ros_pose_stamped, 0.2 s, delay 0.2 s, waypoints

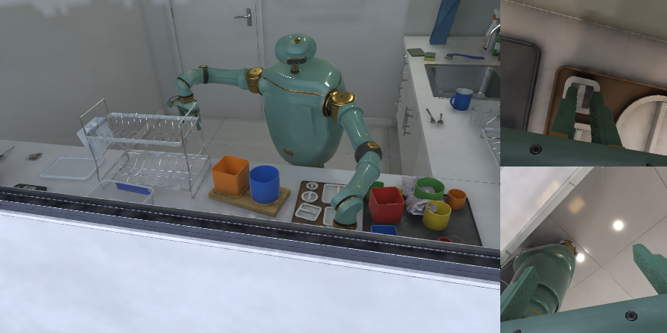R 419 -386 131, 0 0 -100, 0 -100 0, 110. L 625 601 53, 27 15 -95, 50 -87 0, 16. Base. Camera 1330 998 994, -55 -60 -57, -70 71 -7
right_pose: {position: {x: 0.4192, y: -0.3860, z: 0.1307}, orientation: {x: 1.000, y: 0.000, z: 0.000, w: 0.000}}
right_gripper: {position: 0.1100}
left_pose: {position: {x: 0.6254, y: 0.6011, z: 0.0527}, orientation: {x: -0.955, y: -0.255, z: -0.150, w: 0.039}}
left_gripper: {position: 0.0163}
base: {forward: 0.0000, left: 0.0000, turn_left: 0.000}

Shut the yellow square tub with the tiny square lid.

right_pose: {position: {x: 0.4187, y: -0.3862, z: 0.1308}, orientation: {x: 1.000, y: 0.000, z: 0.000, w: 0.000}}
left_pose: {position: {x: 0.6249, y: 0.6020, z: 0.0492}, orientation: {x: -0.954, y: -0.256, z: -0.150, w: 0.041}}
base: {forward: 0.0002, left: 0.0004, turn_left: 0.000}
